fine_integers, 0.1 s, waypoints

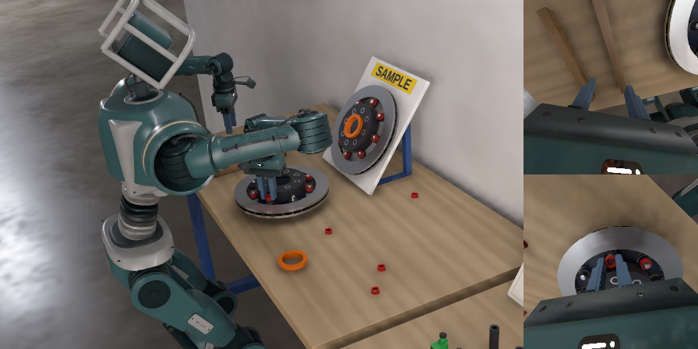R 300 -82 68, 1 0 -100, -70 71 0, 18. L 328 268 148, 1 0 -100, -52 -85 0, 52. Base. Camera -235 -1625 968, 29 84 -45, 92 -38 -13
29984,-8184,6782,-11941,29002,-45,1806,32768,26839,14776,-30229,8506,-93,5168,0,0,0

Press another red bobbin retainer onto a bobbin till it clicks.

29989,-8179,5665,-11876,29097,14,829,32674,26782,14869,-30229,8507,-94,5168,-11,30,0
